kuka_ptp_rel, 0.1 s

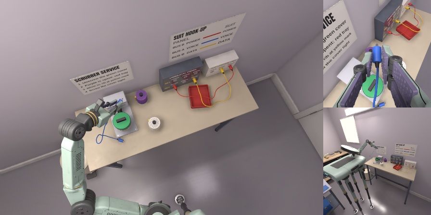R joints -55 113 53 77 50 83 21, 754 -51 395, 34 -68 -65, -89 -45 0, 17. Torso joints 586. Base. Camera 396 -97 1268, 28 -14 -95, -45 -89 0

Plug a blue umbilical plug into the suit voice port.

GRIP(0.2)
SET_base({forward -6.9, left -18.5, turn_left 0.02})
